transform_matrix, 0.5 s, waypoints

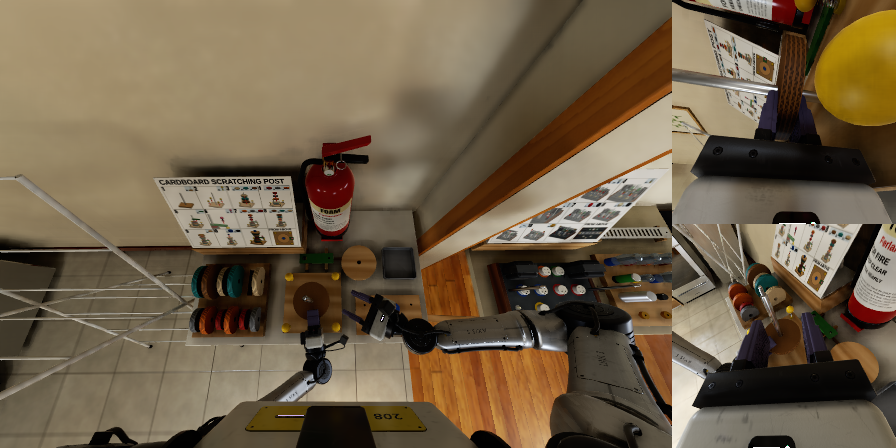R 232 -43 282, 42 86 -28, 90 -44 0, 42. L 207 81 58, 99 12 0, 0 -1 -100, 17. Base. Head 0 69. Camera 216 0 912, 36 0 -93, 0 -100 0
right matrix: 0.126 0.897 0.424 0.232 0.250 -0.443 0.861 -0.043 0.960 -0.003 -0.279 0.282; gripper: 0.042
left matrix: 0.116 0.001 0.993 0.207 -0.993 -0.006 0.116 0.081 0.006 -1.000 0.000 0.058; gripper: 0.017
base: 0.000 0.000 0.000
head: 0.001 1.201

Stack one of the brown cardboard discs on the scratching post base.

right matrix: 0.127 0.896 0.426 0.233 0.248 -0.444 0.861 -0.043 0.960 -0.004 -0.279 0.282
left matrix: 0.127 -0.003 0.992 0.208 -0.992 -0.002 0.127 0.081 0.002 -1.000 -0.003 0.058; gripper: 0.057
